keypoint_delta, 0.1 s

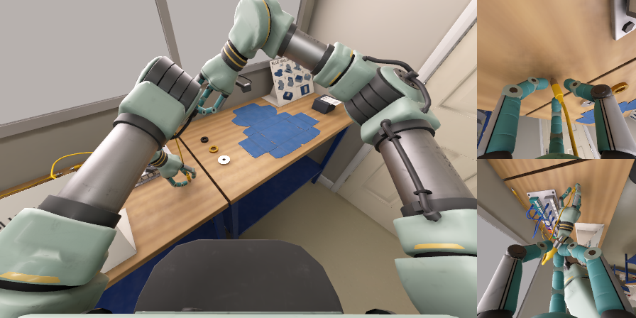R -114 224 423, -64 77 6, -9 0 -100, 7, tips 0 -15 146, 6 8 142, -6 8 142. L -216 541 413, 36 91 21, -50 0 86, 31, tips 0 22 147, 21 -12 147, -21 -12 147. Base. Head 0 46. Camera 577, 0 72 69, 100 0 0

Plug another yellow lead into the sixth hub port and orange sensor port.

R500500500500500496501500505t500522488i484485486m517485486 L501502501503501496498501504t500497499i497501499m503502499 B500500500
